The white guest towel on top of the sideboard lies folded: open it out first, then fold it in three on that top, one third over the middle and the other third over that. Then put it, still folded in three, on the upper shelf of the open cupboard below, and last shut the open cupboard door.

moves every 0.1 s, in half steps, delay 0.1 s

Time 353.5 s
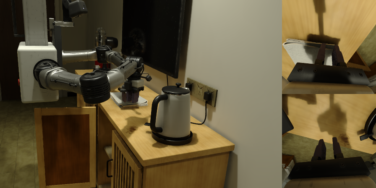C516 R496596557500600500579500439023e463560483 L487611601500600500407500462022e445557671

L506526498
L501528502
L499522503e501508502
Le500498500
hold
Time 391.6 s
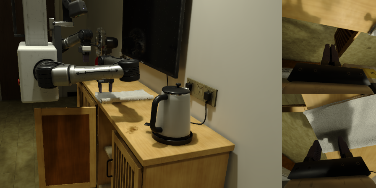C516 R452609635500600500593500538050e490559562 L409577703500600500538500407002e350559752

R496544506e499518509
R499532503500498500500 Le497496499
R500522500
R500516500
R500512500
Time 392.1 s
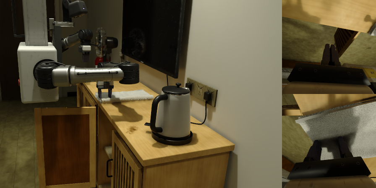C516 R451619636500600500592500538050e490563565 L409577702500600500538500407002e350558752

hold
R500506500500500500492
hold
hold
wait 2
R500506500500500500492
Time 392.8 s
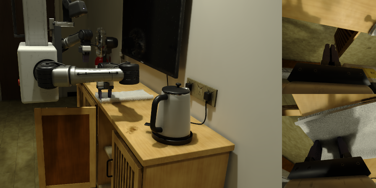C516 R451619636500600500592500538043e490564565 L409577703500600500538500407002e350558752

hold
R499504498500500500492
hold
R499506498500500500492
hold
